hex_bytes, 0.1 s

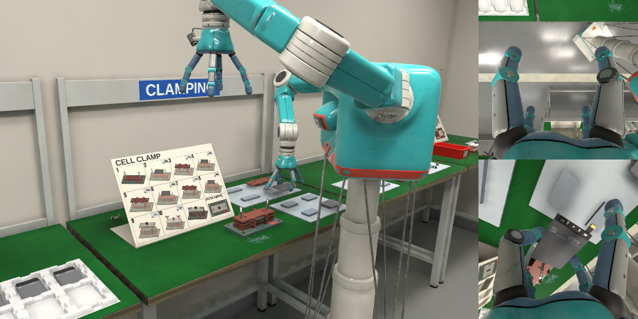R 189 500 1517, 0 100 0, 47 0 -88, 58, tips 0 -35 123, 84 0 118, 0 36 123, -84 0 118. L -51 77 907, 0 100 0, 7 0 100, 126, tips 0 73 123, 73 0 123, 0 -73 123, -73 0 123. Base. Camera 614, 0 25 97, 100 -2 0

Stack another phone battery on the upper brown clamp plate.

72384D807800800800A94800800800800800800800800800800800800800800800800800800000800800800800800800800800800800800800800800800
